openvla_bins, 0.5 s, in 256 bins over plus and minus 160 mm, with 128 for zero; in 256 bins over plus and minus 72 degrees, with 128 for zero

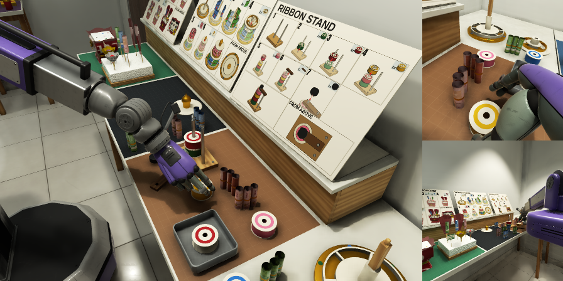R -29 98 794, 40 55 74, 53 52 -67, 72, tips 15 4 122, 24 91 123, 6 91 123, -8 31 78, -18 32 70. Base. Camera 616, 0 -79 -61

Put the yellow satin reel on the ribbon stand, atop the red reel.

128 145 142 128 128 128 198 128 128 128 128 128 128 128 128 128 128 128 128 128 128 128 128 128 128
